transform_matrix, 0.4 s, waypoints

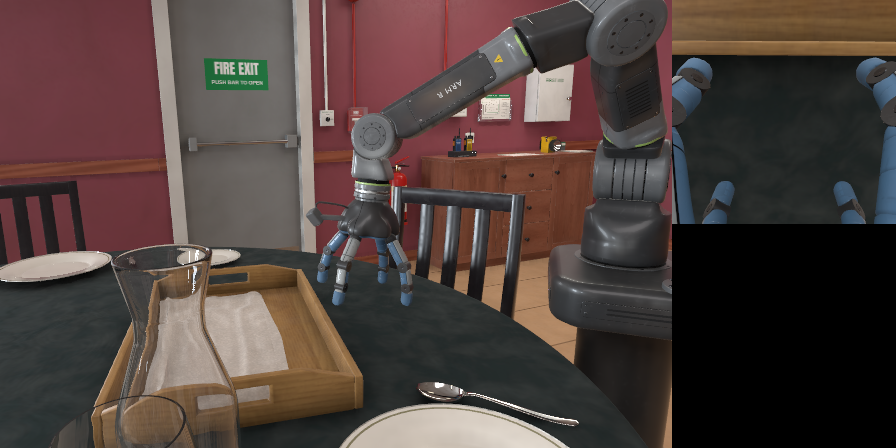R 441 303 77, 9 8 -99, -13 -99 -9, 145, tips 0 -80 147, 81 0 147, 0 81 147, -81 0 147. Camera 172 1019 347, 39 -90 -21, -92 -40 -2
matrix: 0.988 -0.127 0.085 0.441 -0.134 -0.988 0.076 0.303 0.075 -0.087 -0.993 0.077; gripper: 0.145; thumb: 0.000 -0.080 0.147; index: 0.081 0.000 0.147; middle: 0.000 0.081 0.147; ring: -0.081 0.000 0.147

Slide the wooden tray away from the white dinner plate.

matrix: 0.991 -0.130 0.037 0.433 -0.131 -0.990 0.042 0.296 0.031 -0.046 -0.998 0.033; gripper: 0.150; thumb: 0.000 -0.086 0.147; index: 0.086 0.000 0.147; middle: 0.000 0.086 0.147; ring: -0.086 0.000 0.147
